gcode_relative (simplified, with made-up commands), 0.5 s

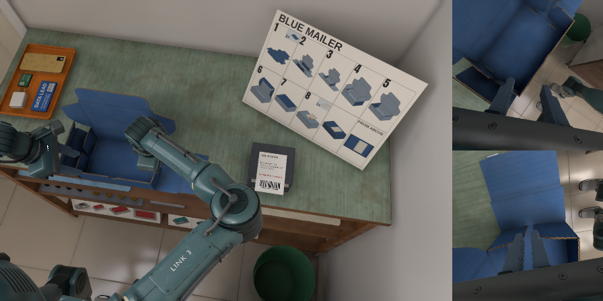R 488 -158 65, 9 1 -100, -99 -4 -9, 12. L 414 33 130, 18 -36 -91, -90 -44 -1, 42. Base. Camera 156 -402 984, 40 7 -92, 19 -98 1

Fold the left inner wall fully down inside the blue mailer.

T1 G91 G1 X0.0 Y0.0 Z0.0 A0.0 B0.0 C0.0 S13.4
T2 G91 G1 X4.8 Y38.7 Z17.7 A0.8 B1.0 C18.7 S49.0
